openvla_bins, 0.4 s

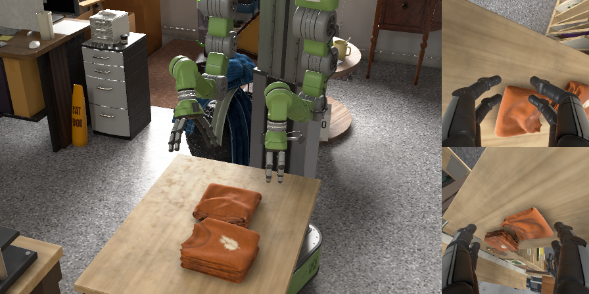R -89 -5 1723, 13 99 -3, 81 -9 58, 126, tips 18 -74 147, 18 74 147, -18 74 147, -18 -74 147. L 169 90 1689, -3 96 26, -6 26 -96, 48, tips 18 32 146, 18 -32 146, -18 -32 147, -18 32 147. Base. Camera 1024, 1 -86 -50

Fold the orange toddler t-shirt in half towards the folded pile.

128 128 128 128 128 128 255 128 128 128 128 128 128 128 128 128 128 128 128 128 128 128 128 128 128 97 128 128 128 128 128 128 128 128 128 128 128 128 126 129 88
